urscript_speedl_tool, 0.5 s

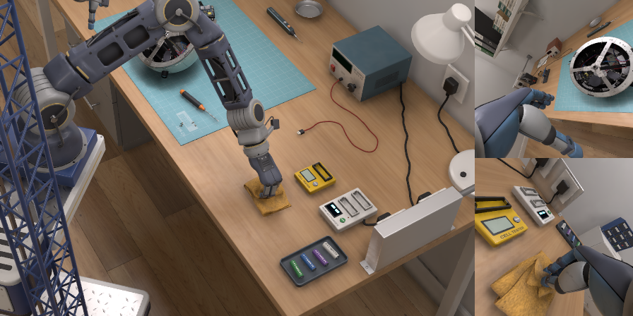R 116 1531 1240, 0 100 0, 53 0 -85, 0, tips 12 30 105, 19 42 106, 2 41 105, -11 39 102. L -347 1320 1671, 0 100 0, -24 0 -97, 81, tips 13 10 103, 18 -89 104, 3 -89 105, -11 -90 102. Camera 2313, 2 75 66, 100 -2 0

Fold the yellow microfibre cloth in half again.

speedl(in_tool([-0.001, 0.015, -0.001, 0.00, 0.00, 0.00]), a=5) # right
rq_move(141) # right
set_thumb([-0.007, -0.081, 0.022]) # right
set_index([0.004, 0.069, 0.010]) # right
set_middle([0.000, 0.051, 0.006]) # right
set_ring([0.000, 0.037, -0.002]) # right
speedl(in_tool([0.000, 0.000, 0.000, 0.00, 0.00, 0.00]), a=5) # left
rq_move(0) # left
set_thumb([0.000, 0.000, 0.000]) # left
set_index([0.000, 0.000, 0.000]) # left
set_middle([0.000, 0.000, 0.000]) # left
set_ring([0.000, 0.000, 0.000]) # left
